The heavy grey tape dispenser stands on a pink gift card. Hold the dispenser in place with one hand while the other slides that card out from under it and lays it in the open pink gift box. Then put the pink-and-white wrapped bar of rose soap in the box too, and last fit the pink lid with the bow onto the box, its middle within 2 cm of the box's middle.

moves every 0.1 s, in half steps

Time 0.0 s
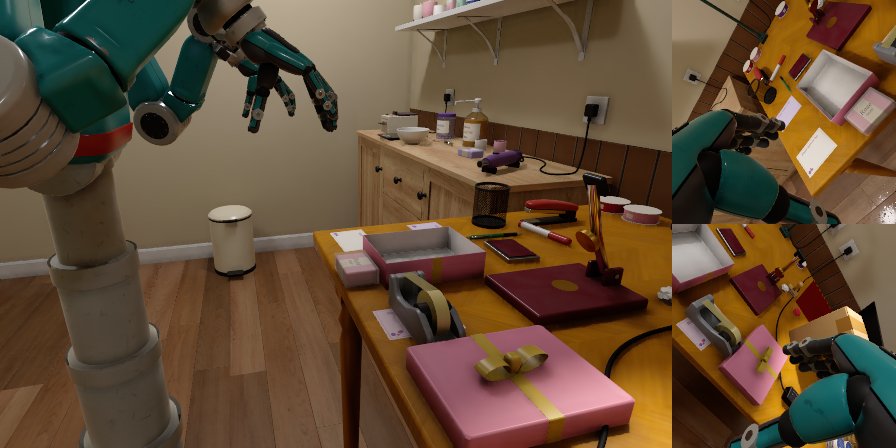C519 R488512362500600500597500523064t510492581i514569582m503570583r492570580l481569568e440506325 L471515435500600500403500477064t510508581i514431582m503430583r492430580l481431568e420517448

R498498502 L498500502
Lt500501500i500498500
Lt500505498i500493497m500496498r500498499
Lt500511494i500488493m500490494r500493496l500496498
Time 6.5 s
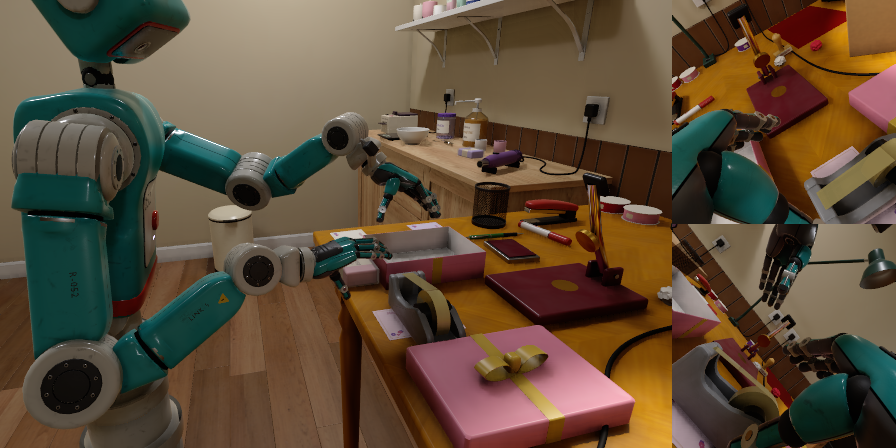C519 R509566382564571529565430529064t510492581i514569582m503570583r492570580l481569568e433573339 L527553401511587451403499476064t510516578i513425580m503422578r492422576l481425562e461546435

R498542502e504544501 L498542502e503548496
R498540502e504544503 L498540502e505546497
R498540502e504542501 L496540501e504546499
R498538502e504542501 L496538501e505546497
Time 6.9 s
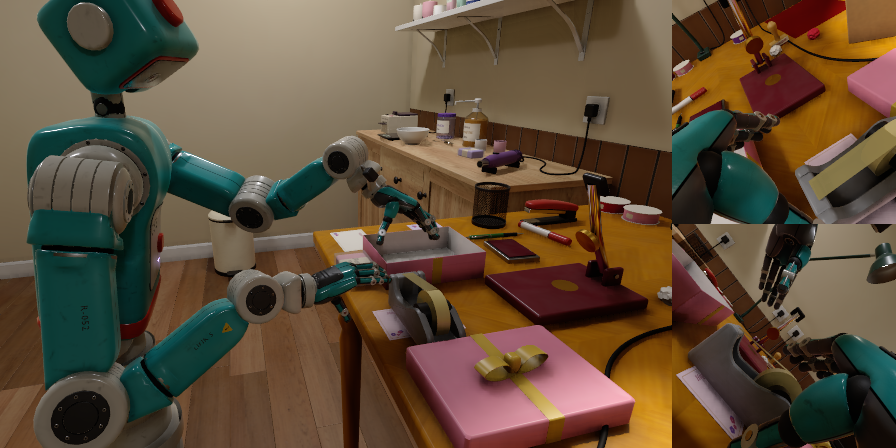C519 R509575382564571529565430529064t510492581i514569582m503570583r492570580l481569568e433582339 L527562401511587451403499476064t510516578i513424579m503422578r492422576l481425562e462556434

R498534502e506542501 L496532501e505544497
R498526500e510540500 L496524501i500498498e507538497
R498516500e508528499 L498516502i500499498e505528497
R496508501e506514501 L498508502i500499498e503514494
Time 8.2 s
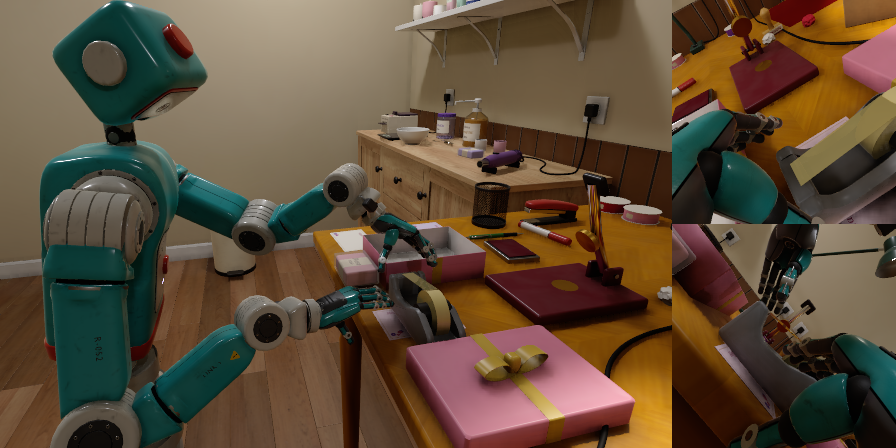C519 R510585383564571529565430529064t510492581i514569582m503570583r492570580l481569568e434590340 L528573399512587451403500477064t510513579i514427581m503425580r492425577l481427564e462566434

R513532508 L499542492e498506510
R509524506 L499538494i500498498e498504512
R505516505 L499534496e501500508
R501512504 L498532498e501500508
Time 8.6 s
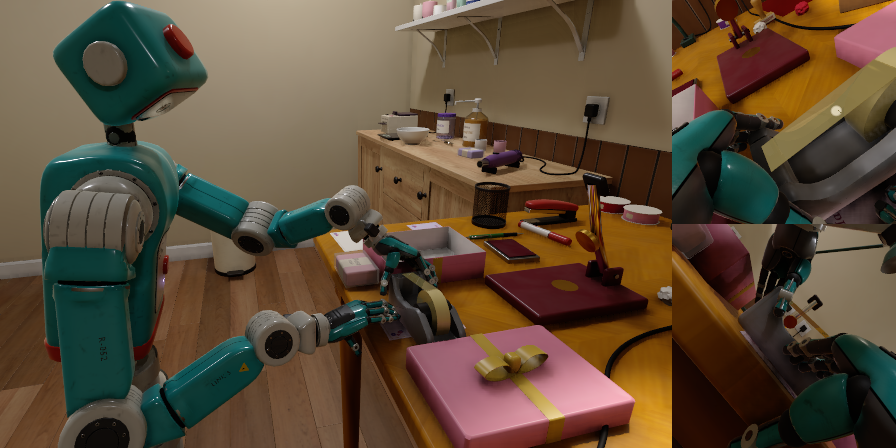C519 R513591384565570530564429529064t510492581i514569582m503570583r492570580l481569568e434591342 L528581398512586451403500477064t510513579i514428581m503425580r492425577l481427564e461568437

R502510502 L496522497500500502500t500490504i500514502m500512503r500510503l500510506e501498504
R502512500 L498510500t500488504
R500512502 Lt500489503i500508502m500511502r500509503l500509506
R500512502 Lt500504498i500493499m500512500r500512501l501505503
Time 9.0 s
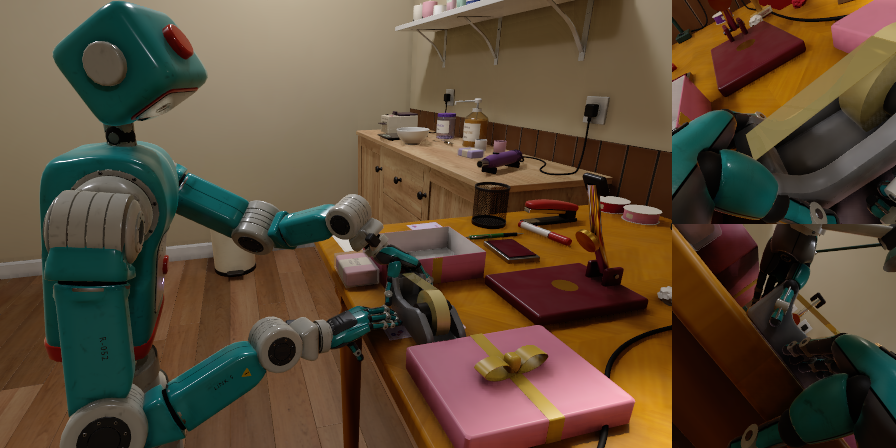C519 R513593384565570530564429529064t510492581i514569582m503570583r492570580l481569568e434592342 L528584397511586451403499477058t510504582i514436583m503436583r492434580l481436570e462568437

R500508502 Lt500506498i500495500m500506500l501504502
Lt500489501i500512500m500503500r500503500
Lt501465500i500523501m500505500
Lt503453494i500528498m500509500r500504500
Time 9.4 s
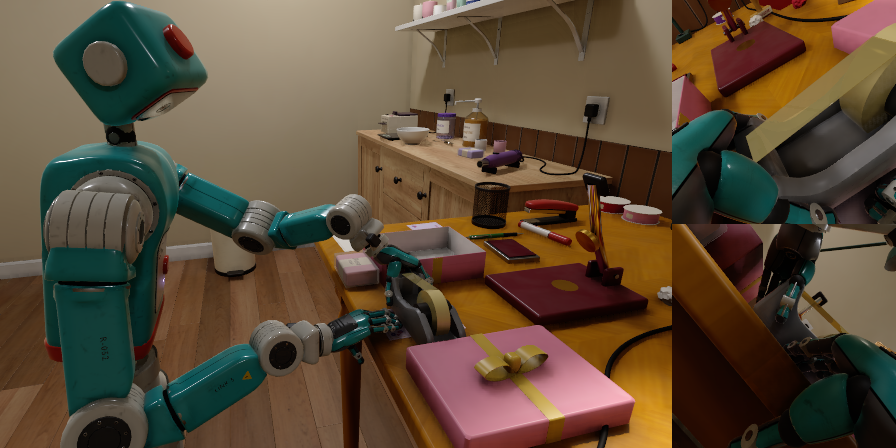C519 R514594384565570530564429529064t510492581i514570582m503571582r492570580l481569568e434592343 L528584397511586451403499477054t510502582i514438583m503438583r492437580l482440572e462568437

Lt502460493i500523498m500512499r500506500
L496500501t503456492i499528495m500517497r501507500l500505500
Rm500499500
Lr501507500
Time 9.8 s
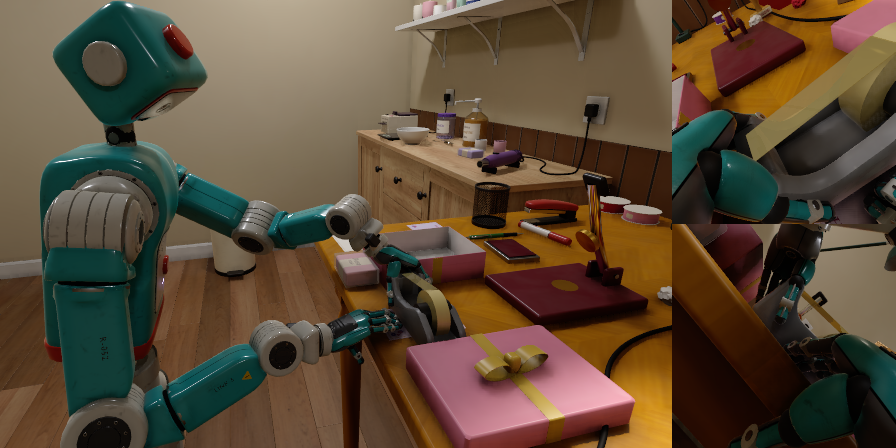C519 R514594384565570530564429529064t510492581i514570582m503571582r492570580l481569568e434592343 L528584397511586451403499477053t510500583i513438583m502438583r492437580l482445572e462568437

Ri500499500m500498500 L498498502
L498496502
Rm500498501 L498492502500500500500e505490507
Le507488509
Ri500498501 L496494501
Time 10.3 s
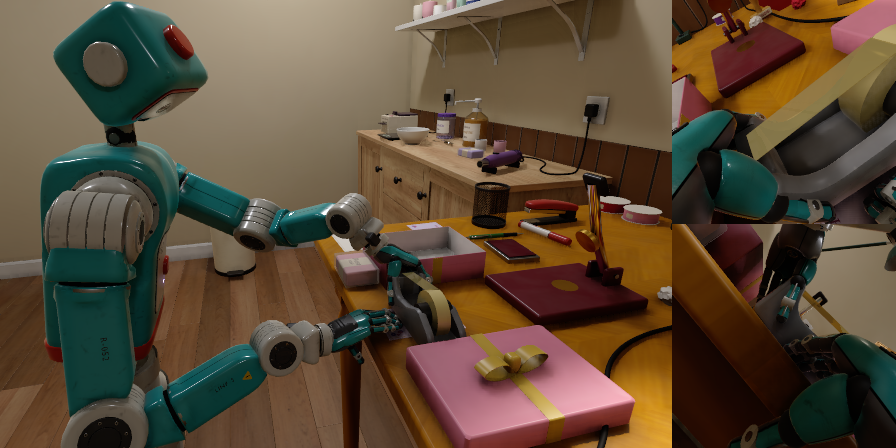C519 R514594384565570530564429529064t510492581i514570582m503570583r492570580l481569568e434592343 L528584397511587451403500477053t510500583i513438583m502438583r492438580l482445572e462567439

L496494501
hold
Lt502457491r500508500
hold
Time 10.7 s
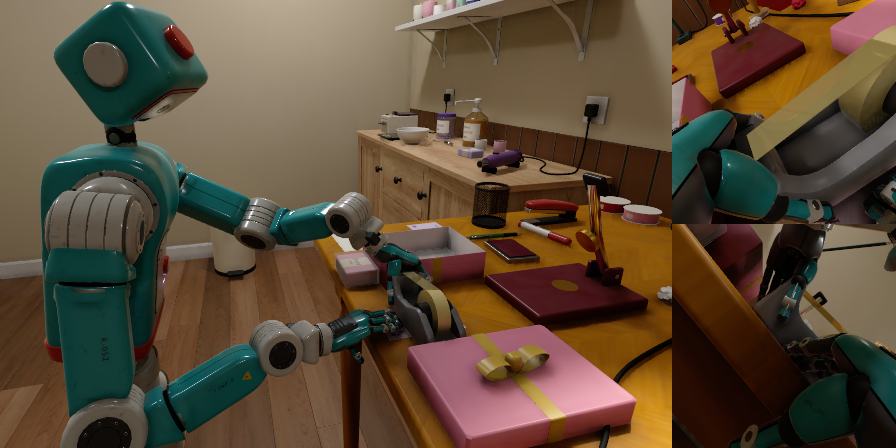C519 R514594384565570530564429529064t510492581i514570582m503570583r492570580l481569568e434592343 L528583397511587451403499477053t510500583i513438583m502438583r491438580l482445572e462567439

hold
R498502500m500498500
hold
R498502502m500497500
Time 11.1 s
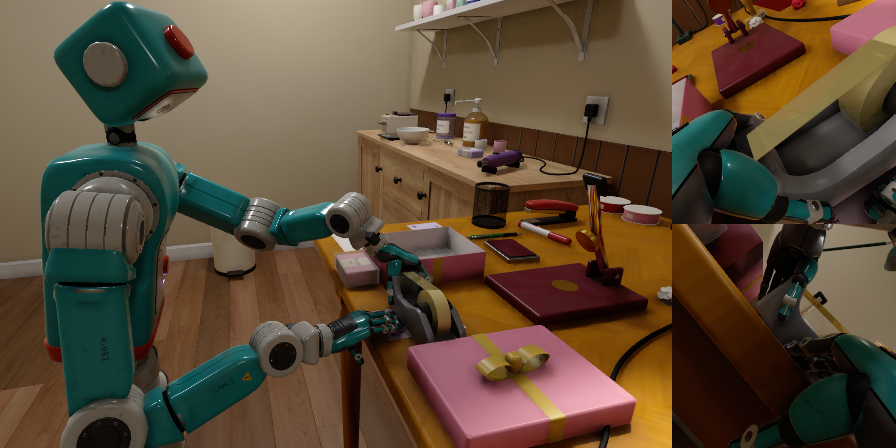C519 R514595384565570530564429529064t510492581i514570582m503571582r492570580l481569568e434592343 L528583397511587451403500477052t509500583i513438583m502438583r491438580l482445572e462567439

R494502501
R484504497
R476502496i500497501m500496501
R472502495m500495501
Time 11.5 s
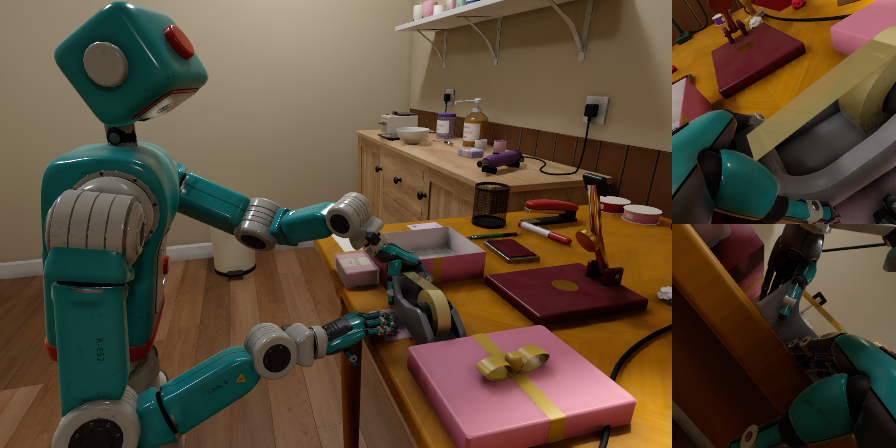C519 R511595384565570530564429529064t510492581i514571581m503572582r492571580l481569568e431592342 L528583397511587451403500477052t509500583i513438583m502438583r491438580l482445572e462567439

R470502495i500495501
R471502493i500495502m500494502
R471502493r500498501
R472504495i500494502m500493502
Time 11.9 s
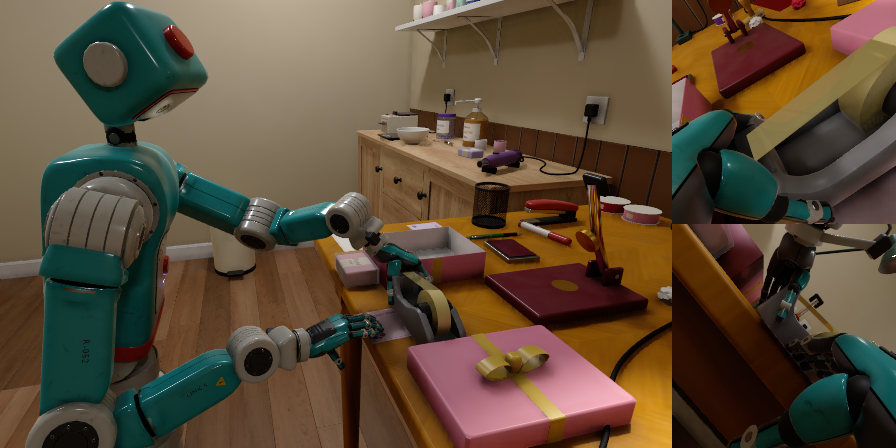C519 R506595382565570530564429529064t510492581i514571581m503572583r492571580l481569568e425591341 L528583397511587451403500477052t509500583i513438583m502438583r491438580l482445572e462567439

R472504495m500492501 Lt502458492
R472502495
R476502496i500493502m500491501r500497500
Rm500491501
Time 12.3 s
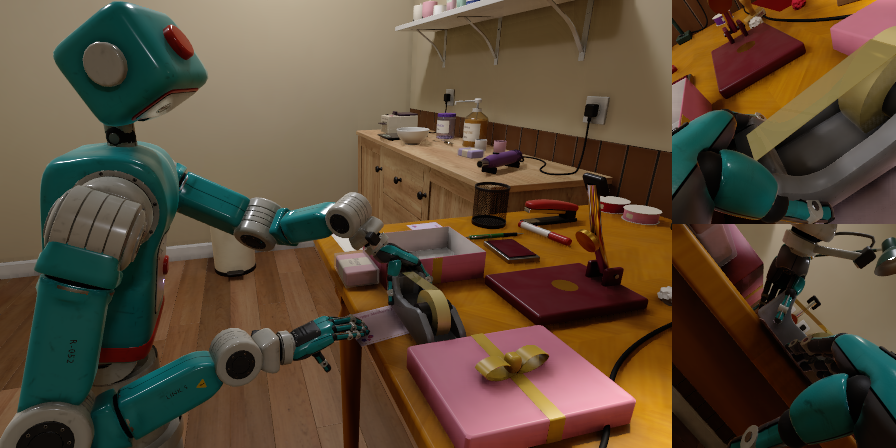C519 R501595381565570530564428529064t510492581i514571581m503572583r492571580l481569568e420590340 L528583397511587451403500477053t509500583i513438583m502438583r491438580l482445572e462566439

Rm500491501r500497500
Ri500493502m500490501
hold
Ri499492502m500490501
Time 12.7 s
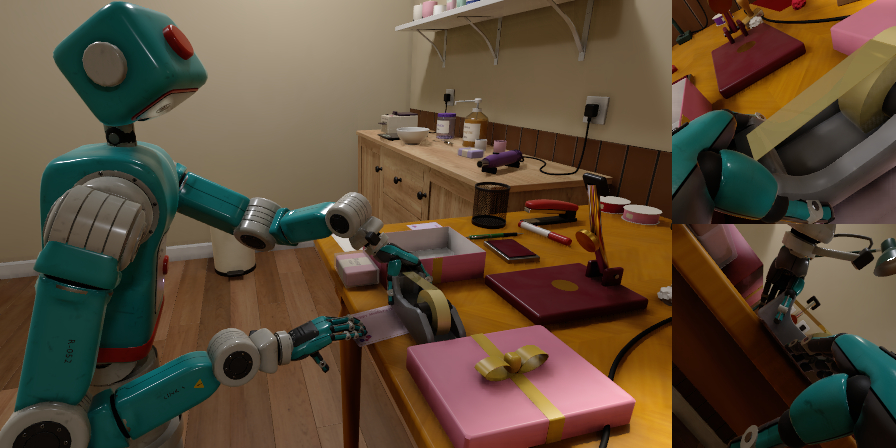C519 R500595381565570530564428529064t510492581i514571582m503572582r492570580l481569568e420590340 L528583397511587451403500477053t509500583i513438583m502438583r491438580l482445572e462566439

Ri499491502m500489501
Rr501498501
R496498499t500506502i500492503m500495501r500497501l500495503 Lt501458492i501528495m502517497
R496486499497500504500t500503501i500494502m500492500r500496501l500498501
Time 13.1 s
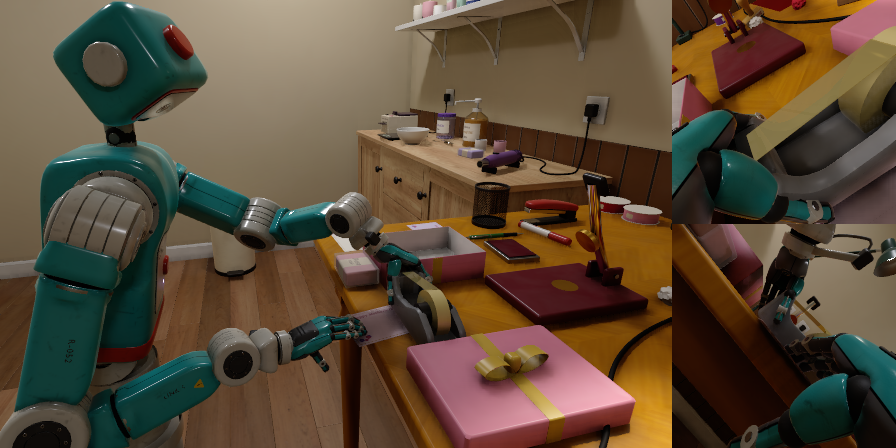C519 R500595381565570530564428529064t510493582i513569582m502571583r492570580l481568568e420589340 L528583397511587451403500477053t509500583i513438583m502438583r491438580l482445572e462566439

R500480502498498502500t500505501m500498500r500499500l500495502
R504486503501494494500t500510501i500493501m500498500r500499500
R506492503506492489500t500511501i500494500l500498501
R506496503506492487500t500511501i500494500m500498500r500499500
